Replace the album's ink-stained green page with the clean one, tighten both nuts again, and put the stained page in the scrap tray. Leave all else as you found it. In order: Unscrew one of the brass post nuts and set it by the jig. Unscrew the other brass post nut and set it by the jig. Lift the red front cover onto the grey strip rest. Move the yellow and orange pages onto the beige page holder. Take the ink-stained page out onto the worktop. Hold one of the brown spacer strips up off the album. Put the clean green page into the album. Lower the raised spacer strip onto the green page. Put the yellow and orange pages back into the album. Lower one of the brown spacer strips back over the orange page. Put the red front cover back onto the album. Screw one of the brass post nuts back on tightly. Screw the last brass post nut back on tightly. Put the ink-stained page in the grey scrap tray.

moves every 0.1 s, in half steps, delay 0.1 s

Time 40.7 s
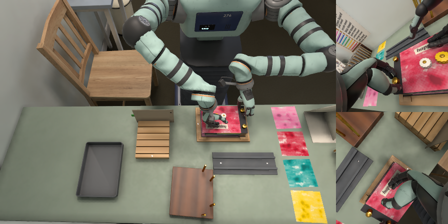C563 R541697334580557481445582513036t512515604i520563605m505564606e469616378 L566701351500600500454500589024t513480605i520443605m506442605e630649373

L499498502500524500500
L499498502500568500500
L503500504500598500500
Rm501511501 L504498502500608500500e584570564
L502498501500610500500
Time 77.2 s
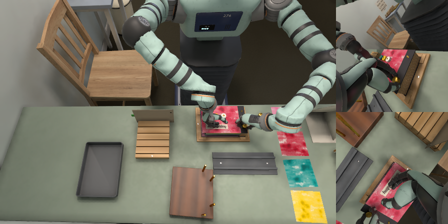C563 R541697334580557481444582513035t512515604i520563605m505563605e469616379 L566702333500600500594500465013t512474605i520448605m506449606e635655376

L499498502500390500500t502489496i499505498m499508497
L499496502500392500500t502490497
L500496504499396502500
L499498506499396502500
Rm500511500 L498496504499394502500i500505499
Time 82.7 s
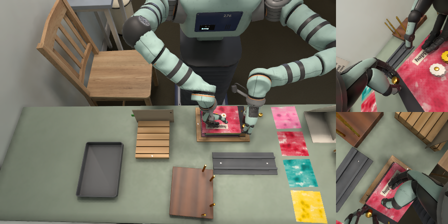C563 R541697334580557481444582513036t512515604i520563605m505564606e469616379 L566702333500600501518499598025t512480604i520442605m506442605e641646378

L500498500499610502500
L501496498501610503500
L502496496501608503500
L499496497500608504500i500501500
L496496498500610504500t500495500i500505500m500505500
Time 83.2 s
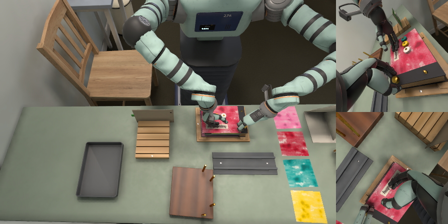C563 R541697334580557481444582513035t512515604i520563605m505563605e469616379 L567702333502600500594498534025t512480604i520442605m506442605e646650382

L497498501501610503500
L497498501502610501500i500505500m500505500
L497496501500608500500t500497500i500506500m500505500
L497496501500552500500t500497500i499500500m499500500
L499496502501464498500t500497500m500499500e527496509
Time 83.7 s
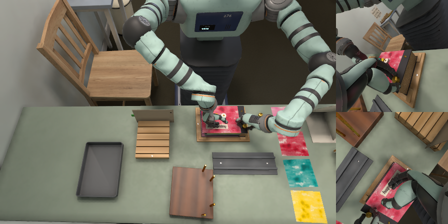C563 R541697334580557481444582513035t512515604i520563605m505563605e469616379 L566702332499600500578501437015t513475604i521447606m506447605e627657373

L503498504501410498500t500496500i499499499
L503498504500394500500t501498499i500505499m500503499
Rm501511501 L501498503500390500500t501494498i500507499m500505499
L499498502500390500500t502490497i499509498m499507498
L499496502499392502500
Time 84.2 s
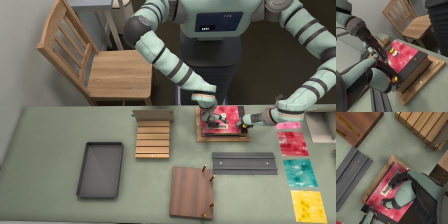C563 R541697334580557481444582513036t512515604i520563605m505564605e469616379 L566702333501600501600499503012t512473604i521447606m505448605e643654380

L499496502499396502500t502490497
L498498504500396500500m500503499
L497496501498394499500i498507498
L497496501497390501500
L497496501497390501500e438480463
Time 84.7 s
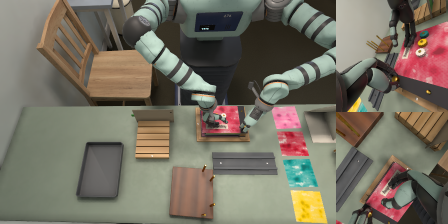C563 R541697334580557481444582513036t512515604i520563605m506563605e469616379 L566702333501600501551498586010t512472604i520449606m505450605e646644382

Rm500511502 L497496501498390499500
L498496499499390497500
L498496499499416497500t501495499i500504499m500501500
L498494499499458497500t500499500i500499500m500499500
L500496500499512497500t500501500
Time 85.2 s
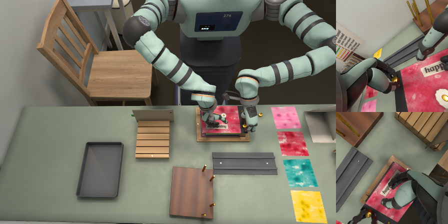C563 R541697334580557481445582513035t512515604i520563605m505563606e469616378 L566702333499600501458499591010t512473604i520449606m505450605e627638373

Rm500511501 L500498500500566500500t501501500i500498500m500498500
L502496501500598500500t501501500i500497500m500498500e580534532
L502496501500608500500t500502500i500497500m500497500
L500498500499610502500t500506500i500494500m500494500
Rm500511500 L500498500499610502500t500505500
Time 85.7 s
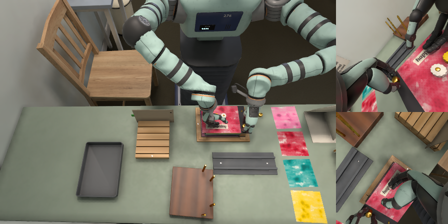C563 R541697334580557481444582513036t512515604i520563605m505563606e469616379 L566702333500600501516499599016t512475604i520446606m505447605e640643378

L500498500499608502500
L501498498501604503500i500499500
L500496496501604503500
L499496497501606503500
L498496499501610503500t500494500i500506500m501505500
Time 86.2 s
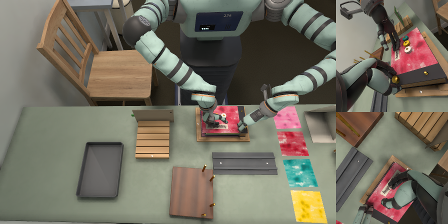C563 R541697334580557481444582513036t512515604i520563605m505563605e469616379 L567702333501600500592498538025t512480604i520441606m505442605e647648382

L497496501501610503500t500495500
L495496502501610503500t500495500i500506500m500505500
Rm500511501 L495496502502610501500t500496500i500502499m500505500
L497498501500568500500t500496500m499500500
L499498502501482498500t500496500m500499500e509514505
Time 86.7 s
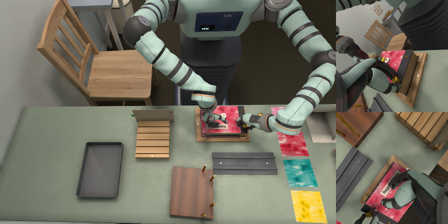C563 R541697334580557481444582513035t512515604i520563605m505563605e469616379 L566702332499600500580501440015t513474604i520446606m505447605e628656373

L500496504501418498500t500498499i500502499m500502499
L503496504500394500500t501494498i499504500m500504499
L501496503500390500500t502490497i499506499m500506498
L499498502500392500500t502490497i499507499
L499498502500392500500t502490497i499507498m500505498
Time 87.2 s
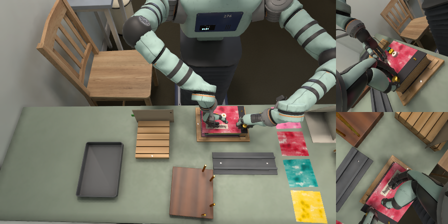C563 R541697334580557481444582513036t512515604i520563605m505564605e469616379 L566702333501600500600499499011t512472604i520447605m505449605e642656380

L498496504499392502500
L498498504499390502500
Rm501511502 L496498503499390502500
L497496501499392502500
L497496501500392500500
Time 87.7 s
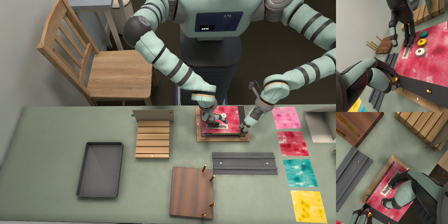C563 R541697334580557481444582513036t512515604i520563605m505564605e469616379 L566702333500600501552499585010t512472604i520448605m505450605e646647382

L497496501501390498500
L497496501499390497500
Rm500510501 L497496501497412496500t501494498i499503499m500502499
L498496499497454496500t500499500i500501500m500500501
L498496499499484497500t500501500i500499500m500499500
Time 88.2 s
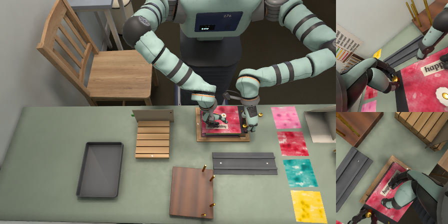C563 R541697334580557481444582513036t512515604i520563605m506564606e469616378 L566702333499600500459499591010t511472604i520448605m505450604e628641373

L500496500t501501500i500498500m500498500
Lt501501500i500497500m500497500
Rm500510500 Lt501502500i500496500m500497500
Lt502505500i500495500m500494500
Lt502506500
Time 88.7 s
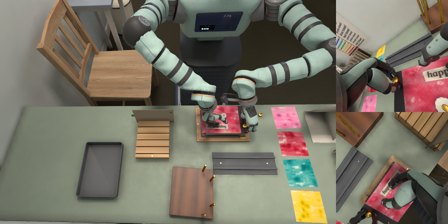C563 R541697334580557481444582513035t512515604i520563605m505563606e469616379 L566702333500600500453500588016t511475605i520445605m505447605e626640372

Rm500511501 Lt501504500m500496500
hold
L499498502500524500500
L499498502502568501500
Rm500512501 L502498501502598501500e581534535
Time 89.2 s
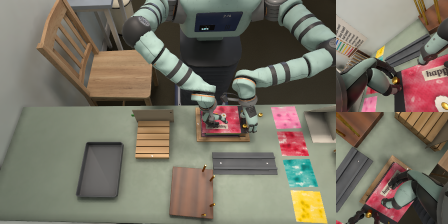C563 R541697334580557481445582513035t512515604i520563605m505563605e469616379 L566702333500600500460500592026t512480604i520442605m505442605e628641373

L503498499499608502500
L502496501499610502500
L500498500499610502500
L498498499499610502500
L499496497500610504500
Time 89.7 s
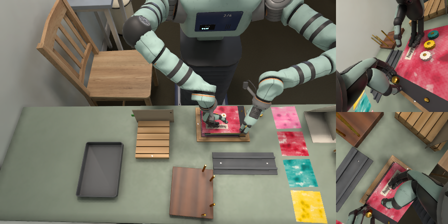C563 R541697334580557481444582513036t512515604i520563605m505564605e469616379 L566702333501600501555498584026t512480605i520442605m505442605e646648382

L501496498500608504500
L499496497501608503500
L496496498501610503500t500494500i500505500m500504500
L496496500501610503500
L496496503502610501500i500505500m500504500
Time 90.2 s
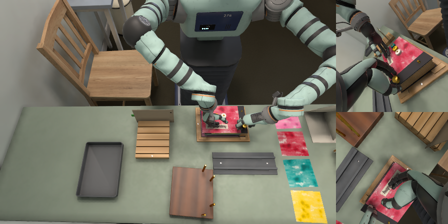C563 R541697334580557481444582513036t512515604i520563605m505563605e469616379 L567702332500600500600500496024t512479605i520442605m505443605e642655379

Rm501511502 L496496503500608500500t500495500i500505500m500504500
L497496501500560500500t500496500i499500500m500504500
L497498501501472498500t500496500m500505500
L501498503501412498500t500499500i500501500m500501500e571498528
L503498504500394500500t501495498i500504499m500501499
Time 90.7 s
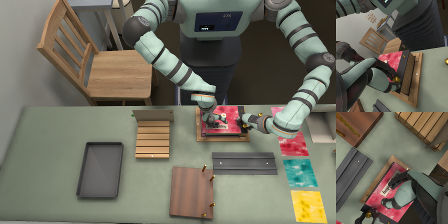C563 R541697334580557481445582513035t512515604i520563605m505563606e469616379 L566701332500600500583500444013t512473605i520446605m505449605e629657374

L501498503500390500500t502490497i500507499m500502499
L499496502500390500500t502488496i499507498m500505498
Rm500511500 L499496502499392502500
L498496504499396502500t503488496m499505498
L498496504501396503500i499506498
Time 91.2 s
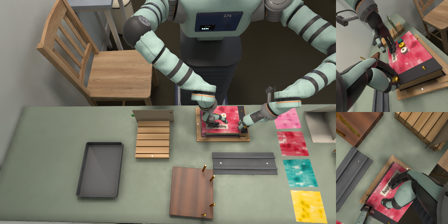C563 R541697334580557481444582513036t512515604i520563605m506563606e469616379 L566702333501600500591499541010t512472604i520448605m506450605e647650383

L496496503499394502500
L496496503498392499500t503489497m500504498
L496496500498390499500
L496496500498390499500
L496496500498390499500e407466459
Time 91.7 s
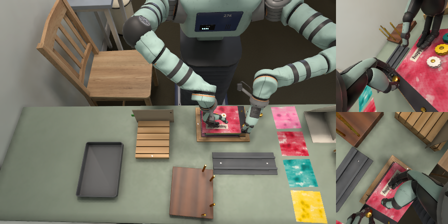C563 R541697334580557481444582513036t512515604i520563605m506564605e469616378 L567702333500600501514499599010t512472604i521449605m505450604e640644378

L497496501499410497500t502493498i499503499m500502499
L497494501499454497500t500499500i499500500m500500501
L498496499499506497500t500501500i500499500m500499500
L498496499500560500500t501502500i500498500m500498500
L500496500500596500500t501502500i501498500
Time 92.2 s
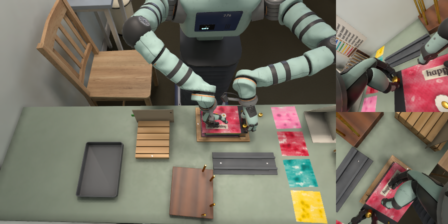C563 R541697334580557481445582513035t512515604i520563605m505563605e469616378 L566702333500600500459500591012t510473605i520448605m505449605e627638373

L502498501500608500500t501502500i500497500m500498500
L500498500499610502500t501506500i500495500m500494500
L500498500499610502500t501505500m500494500
L500498500499608502500
L501496498501606503500
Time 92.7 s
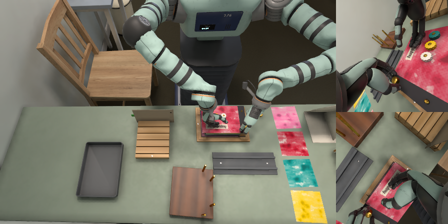C563 R541697334580557481444582513035t512515604i520563605m505563605e469616379 L566702333501600501553499585023t512479605i521443605m505444605e646646382

L499496497501604503500
L496496498501606503500
L498498499501608503500t500494500i499504500m500503501
Rm500511502 L497498501501608503500i499505500m500504501
L496496503502610501500t500494500i500505500m500504500
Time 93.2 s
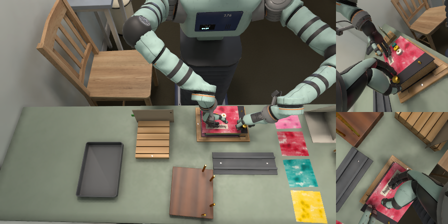C563 R541697334580557481444582513035t512515604i520563605m505563605e469616379 L567701332500600500600500500024t512479605i520442605m505442605e642654380

L496496503503610499500t500495500i500505500m500506500
L497496501500576500500t500495500i500500499m500506500
L497498501501492498500t500495500i500499500
Rm500511501 L498498504502420496500t500498499i500503499m500501499e564496524
L503496504501394498500t501493497i499505499m500502498
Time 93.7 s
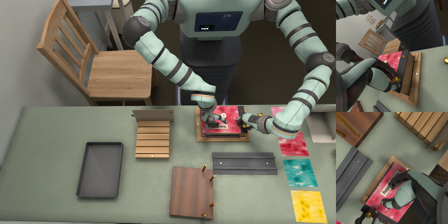C563 R541697334580557481445582513035t512515604i520563605m505563606e469616378 L566701332500600500581500441013t512473605i520446605m505449606e628656373

L503498504500392500500t502489496i499507499m500503498
L499498502499390502500t503487496m500505498
Rm500511500 L498496504499392502500t503489496i499507498
L497496505499394502500
L495496504502396501500
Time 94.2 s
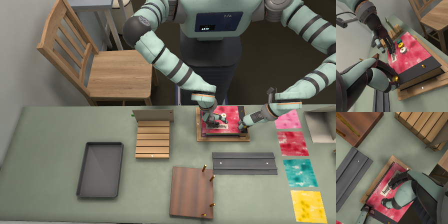C563 R541697334580557481444582513036t512515604i520563605m505563606e469616379 L567702332501600500593499537009t511471604i520448606m505451605e647649382

L495496504501394503500t503489497
L496496503499392502500
L495496502498390499500
L495496502498390499500e423474458
L496496500498390499500t505488496m500502499
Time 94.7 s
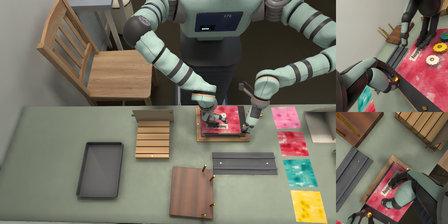C563 R541697334580557481444582513036t512515604i520563605m505564605e469616379 L567702333499600501518499598009t511471604i520448605m505451604e641642379

L496494500499404497500t503493498i499504499m500501500
L496494500499444497500t501498500i500501500
L496494498499480497500t500501500i500499500m500499500
Lt500501500i500498500m500499500
Rm501511502 Lt501501500i500497500m500498500
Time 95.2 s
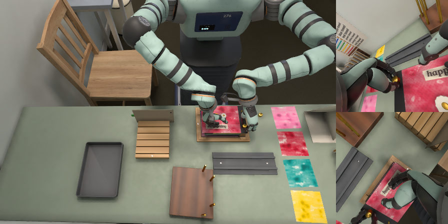C563 R541697334580557481444582513035t512515604i520563605m505563605e469616378 L566702333499600500454499589011t510473605i521448605m505451605e625636372

Lt501501500i500497500m500497500
Lt502506500i500494500m500493500
Lt502507499i500496500m500492500
Lt502505499m500494500
L502500501t501502500m500498500
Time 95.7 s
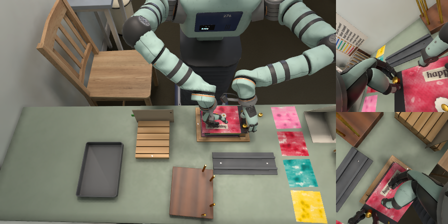C563 R541697334580557481445582513036t512515604i520563605m506564606e469616379 L566701333500600500454500589023t511478605i520442605m505444605e625636372

hold
hold
hold
L500498500500544500500
L500498500500590500500
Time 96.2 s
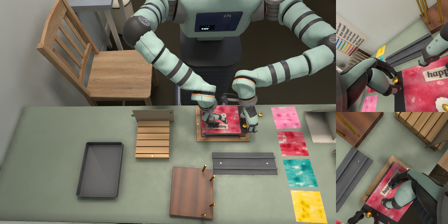C563 R541697334580557481445582513036t512515604i520563605m506563606e469616379 L566701333500600501458499591026t512480604i520441605m505442605e625636372

Rm500511500 L502496501499608502500e588534539
L502496501499610502500
L500498500499610502500
Rm500510501 L500500500501610503500
L501496498499608502500
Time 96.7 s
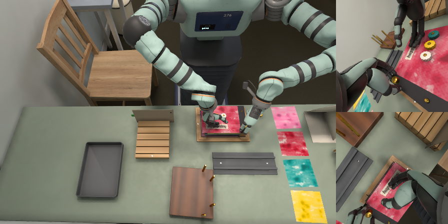C563 R541697334580557481444582513035t512515604i520563605m506563605e469616379 L566702333501600501554498584026t512480604i520441605m505442605e644643381

L500494496499606502500
L499496497501606503500
L496496498500608504500t500497500i500502500m500501500
L496496500500610504500t500494500i500505500m500504500
L497496501501610503500
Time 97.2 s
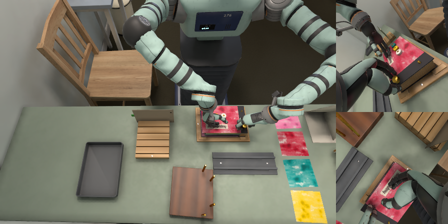C563 R541697334580557481444582513035t512515604i520563605m505563605e469616379 L567701332501600500600499498024t512479605i520442605m505442605e643651380

L497496501502610501500t500495500i499505500m500504500
L497496501500600500500t500496500i499505500m500504500
L497498501500528500500t500496500i499500500m500504500e468514488
Rm500511502 L499498502501442498500t500496500m500504500
L503498504499400497500t500501500m500504501
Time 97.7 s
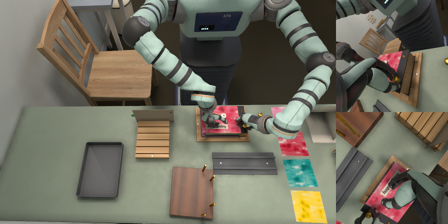C563 R541697334580557481445582513035t512515604i520563605m505562605e469616378 L566701332499600501582501442013t512473605i520446606m505448605e627656373

L503496504498392499500t501501500
L501496503500392500500t502495498i500503499m500501499
L499498502500392500500t502489497i500506499m500503497
L499498502499392502500t501486496i500507498m500505497
L498496504499392502500m500504498
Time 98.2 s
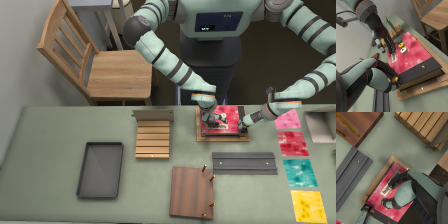C563 R541697334580557481444582513036t512515604i520563605m505564606e469616379 L567702333502600501592498539011t512472604i520447605m505450605e646652382

L496496503499392502500i499506498
L496496500499390502500
Rm500510500 L497496501497390501500t503489496
L497496501498390499500t504488496
L496496500499390497500
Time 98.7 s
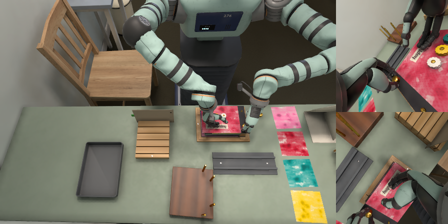C563 R541697334580557481444582513036t512515604i520563605m505563606e469616379 L567702333499600501513499599009t511471604i520448605m505450605e642645380

L496496498499396497500t504491497i499504499m500503499
L496494498499432497500t501496499i500501500m500501500
L498494499499478497500t500499500i500499500m500499500
L498496499499536497500t501500500i500498500m500498500
L500496500501584498500t501501500i500497500m500498500e566530525
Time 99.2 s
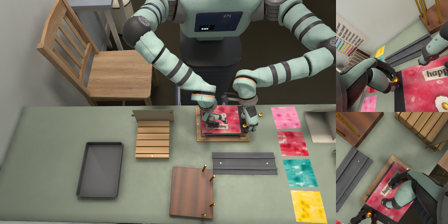C563 R541697334580557481445582513035t512515604i520563605m505563605e469616378 L566701333499600500459499591012t509473604i520447605m505450605e627639372

L502496501500604500500t501501500i500497500m500497500
L500496500500608500500t501505500i500495500m500495500
L501498498500610500500t501507499m500493500
L501498498499610502500t502505500m500495500
L501498498499610502500
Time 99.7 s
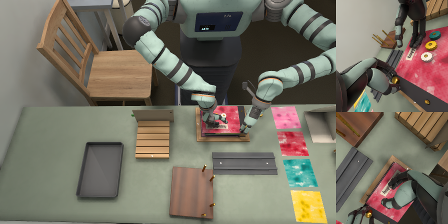C563 R541697334580557481444582513035t512515604i520563605m505563605e469616379 L566702333501600501553498585024t511479604i520442605m505443605e645646381

Rm501511501 L501498498499608502500
Rm501511502 L499496497501608503500
L498496499501610503500t500496500i500501500m500502500
L497498501503610504500t500494500i500504500m500505500
L497498501504610502500t500494500
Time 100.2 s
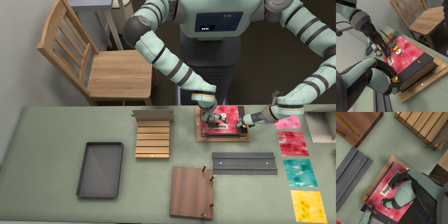C563 R541697334580557481444582513036t512515604i520563605m506564606e469616379 L567701332501600499600499498024t512479605i520442605m505442605e644653380

L495496502502610501500t500495500i500504500m500505500
L495496502500600500500t500495500i500504500m500505500
L497496501500528500500t500495500i500499500m500505500
L499496502501442498500t500495500m501500500e548496520
L503498504501402498500t500496498i499502499m500501499
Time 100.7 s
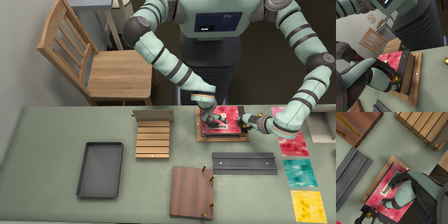C563 R541697334580557481445582513035t512515604i520563605m505563606e469616378 L566701332500600500582500442013t513472605i520445605m505449605e627657373

L503498504500392500500t501492497i499505499m500503498
Rm500511500 L498498504499392502500t503489496i499507499m499506498
L498496504499392502500m500505498
L498496504502394501500
L495496504502396501500
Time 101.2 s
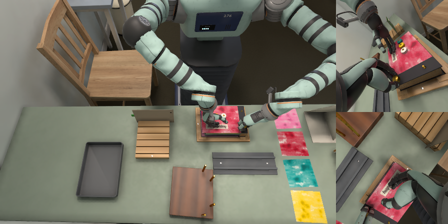C563 R541697334580557481444582513035t512515604i520563605m505563605e469616379 L567701332501600500592499539009t511471604i520446605m505451604e646651382

L495496504500394500500t503489496
L495496504499392502500
L495496502497392501500
L496496500498390499500
L494496499499390497500t505489496e415470456
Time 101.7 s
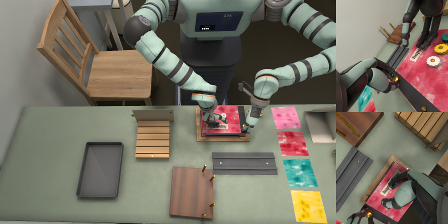C563 R541697334580557481444582513036t512515604i520563605m506564605e469616379 L567702333499600501516499599009t511471604i520447605m505451604e643644380

L494496499499394497500t504490497
Rm500510501 L496494498499428497500t502496499i500501500m500501500
L496494498499468497500t500499500i500499500m500499500
Lt501500500i500498500m500498500
Lt501501500i500497500m500498500
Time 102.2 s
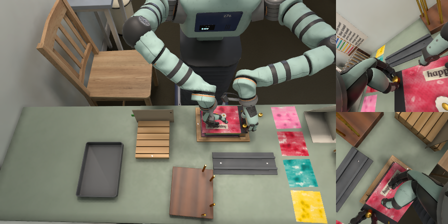C563 R541697334580557481444582513036t512515604i520563605m505563605e469616378 L566701333499600500453499588012t510473604i520447605m505450604e626637372

Lt501501500i500497500m500497500
Lt501504500i500495500m500495500
Lt502506499m500493500
Rm500511502 L500498500t503506500i500498500m500495501
L500498500501502498500t502503500
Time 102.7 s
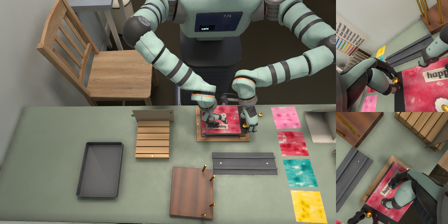C563 R541697334580557481445582513035t512515604i520563605m505563605e469616379 L566701333499600500453500588023t511478604i520442605m505443604e625637372

L499498502500536500500
L499498502500582500500
L502498501500604500500e587536536
L504498500499608502500
L502498501499610502500
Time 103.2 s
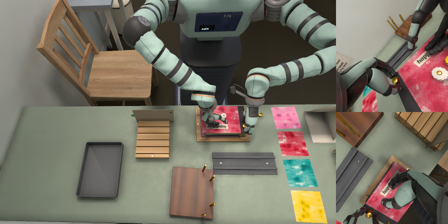C563 R541697334580557481444582513036t512515604i520563605m505563606e469616379 L566701333500600501512499599026t512480604i520442605m505442605e637642377

L500498500499612502500
Rm500510500 L501498498501608503500
L501496498501604503500
L499496497498606504500
L496496498500608504500t500499500m500501500
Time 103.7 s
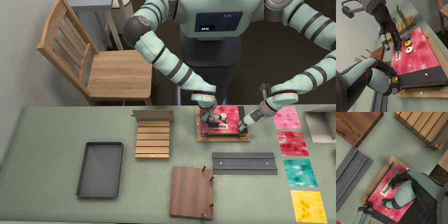C563 R541697334580557481444582513035t512515604i520563605m505563605e469616379 L567701333502600501591498542026t512480604i520442605m505442605e647647383

L498496499501610503500t500495500i500504500m500505500
L497496501501610503500
L497498501502610501500t500495500i500505500m500505500
L497498501500608500500t500496500i500505500m500505500
L496496503500544500500t500496500i500500499m500501500
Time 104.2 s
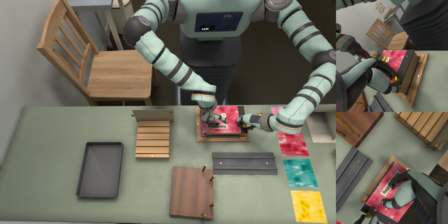C563 R541697334580557481444582513035t512515604i520563605m505563605e469616379 L566701332499600500583501444016t512475604i520445605m505447605e632656374

L498498504501456498500t500496500i500499500e531516514
Rm501512501 L503498504501406498500t500498500
L504496502500394500500t501497499i500503500m500503499
L499496502500392500500t502493498i499506499m500506499
L497498501500390500500t502490496i499508498m500507497
